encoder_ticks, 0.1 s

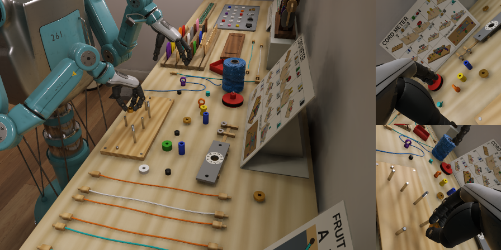R joints 28 29 -42 132 31 -86 17, 376 -77 110, 0 0 -100, 73 68 0, 8, tips 15 34 124, 21 55 124, 3 60 125. L joints 25 -4 -17 132 -10 -115 11, 436 142 181, 0 0 -100, -100 0 0, 96, tips 15 12 123, 21 -106 124, 4 -106 125. Torso joints 325. Base. Camera 814 -808 643, -26 77 -59, 95 31 -1
2362,2383,1572,3552,2402,1071,2241,8,15,34,124,21,55,124,3,60,125,2329,2003,1855,3552,1935,741,2170,96,15,12,123,21,-106,124,4,-106,125,325,0,0,2048

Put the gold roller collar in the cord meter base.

2346,2372,1539,3582,2379,1057,2247,0,15,44,121,21,51,123,4,54,122,2329,2003,1854,3552,1935,741,2171,96,15,12,123,21,-106,124,4,-106,125,325,0,0,2048
